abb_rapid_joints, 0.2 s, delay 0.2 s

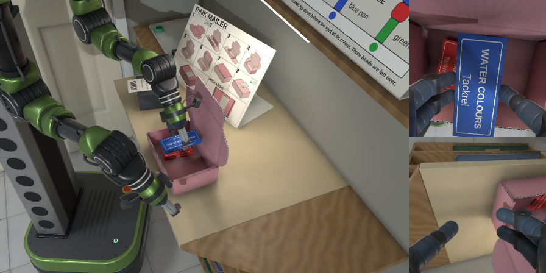R joints 36 -11 111 13 -64 -149, 437 -364 131, 30 43 -85, -55 81 22, 43, tips 0 -31 145, 12 29 146, -12 29 146. L joints -45 8 90 7 -58 159, 442 -133 109, 10 7 -99, 47 -88 -1, 45, tips 0 31 145, 12 -31 147, -12 -31 146. Torso joints 707. Base. Camera 542 -976 961, -2 71 -70, 100 4 1
T_ROB_R: MoveAbsJ [36.3,-11.2,111.3,12.7,-64.1,-148.8], vmax, fine, tool0;
T_ROB_R: g_MoveTo 43.4;
T_ROB_R: Set_thumb [0.0,-31.2,145.3];
T_ROB_R: Set_index [11.5,29.3,146.5];
T_ROB_R: Set_middle [-11.5,29.4,146.5];
T_ROB_L: MoveAbsJ [-45.1,7.6,90.3,6.6,-58.5,158.9], vmax, fine, tool0;
T_ROB_L: g_MoveTo 45.0;
T_ROB_L: Set_thumb [0.0,30.9,144.7];
T_ROB_L: Set_index [11.5,-31.1,146.5];
T_ROB_L: Set_middle [-11.5,-31.1,146.3];
Set_torso [707.1];
Set_base [0.0,0.0,0.0];

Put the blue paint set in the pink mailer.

T_ROB_R: MoveAbsJ [36.3,-11.3,111.4,12.7,-64.1,-148.8], vmax, fine, tool0;
T_ROB_R: g_MoveTo 43.2;
T_ROB_R: Set_thumb [0.0,-30.3,144.7];
T_ROB_R: Set_index [11.5,28.8,145.9];
T_ROB_R: Set_middle [-11.5,29.2,146.3];
T_ROB_L: MoveAbsJ [-45.9,11.4,84.1,6.5,-55.2,158.1], vmax, fine, tool0;
T_ROB_L: g_MoveTo 30.2;
T_ROB_L: Set_thumb [0.0,18.2,141.8];
T_ROB_L: Set_index [11.5,-20.5,144.5];
T_ROB_L: Set_middle [-11.5,-20.6,144.3];
